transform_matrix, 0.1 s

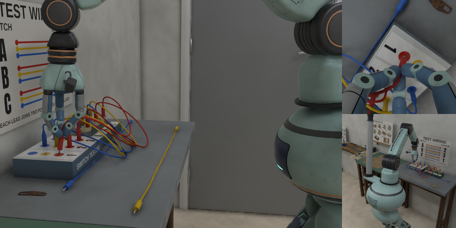R 567 162 102, 5 1 -100, 100 8 5, 0, tips 0 -5 147, 10 6 147, -6 4 147. Base. Camera 224 885 308, 13 -97 -22, -99 -14 0
matrix: -0.082 0.995 0.052 0.567 0.997 0.081 0.005 0.162 0.001 0.052 -0.999 0.102; gripper: 0.000; thumb: 0.000 -0.005 0.147; index: 0.010 0.006 0.147; middle: -0.006 0.004 0.147
base: 0.000 0.000 0.000

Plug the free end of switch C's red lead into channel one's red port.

matrix: -0.082 0.995 0.052 0.569 0.997 0.082 0.005 0.163 0.001 0.052 -0.999 0.100; thumb: 0.000 0.002 0.144; index: 0.001 0.001 0.143; middle: 0.003 -0.002 0.142
